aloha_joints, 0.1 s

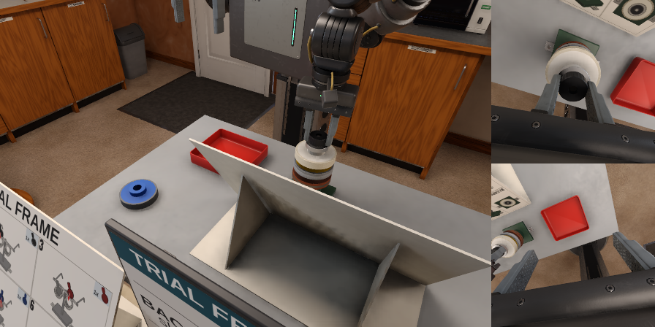R joints 151 -11 -123 82 -50 65 -172, 455 42 370, 0 0 -100, 0 -100 0, 110. L joints -34 138 36 134 -56 21 5, 393 329 175, 0 0 -100, 27 -96 0, 36. Torso joints 709. Camera 921 572 553, -59 -50 -63, -65 76 1
[-0.587, 2.416, 0.623, 2.336, -0.974, 0.369, 0.089, 0.33, 2.629, -0.184, -2.144, 1.423, -0.880, 1.135, -3.001, 1.00, 0.709]

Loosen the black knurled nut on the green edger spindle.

[-0.588, 2.409, 0.637, 2.335, -0.988, 0.375, 0.280, 0.00, 2.629, -0.183, -2.143, 1.425, -0.880, 1.134, -3.001, 1.00, 0.709]
